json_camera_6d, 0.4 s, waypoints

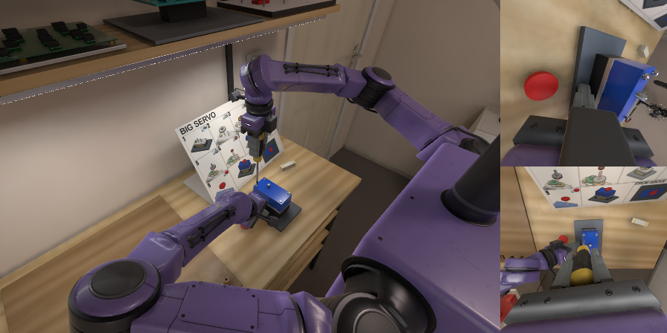R 22 -50 665, 0 73 68, 56 -56 61, 30. L 44 152 768, 42 25 87, 52 -85 -1, 0. Base. Camera 1523, 1 -73 -68
{"right": {"position": [0.022, -0.050, 0.665], "rotation": [-0.830, -0.379, 0.409, 0.557, -0.565, 0.608], "gripper": 0.030}, "left": {"position": [0.044, 0.152, 0.768], "rotation": [-0.743, -0.461, 0.485, 0.522, -0.853, -0.011], "gripper": 0.000}, "base": [0.000, 0.000, 0.000]}

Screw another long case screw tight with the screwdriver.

{"right": {"position": [0.021, -0.051, 0.666], "rotation": [-0.861, 0.344, -0.375, -0.508, -0.587, 0.630], "gripper": 0.020}, "left": {"position": [0.044, 0.155, 0.771], "rotation": [-0.743, -0.460, 0.487, 0.524, -0.852, -0.006], "gripper": 0.000}, "base": [0.000, 0.000, 0.000]}
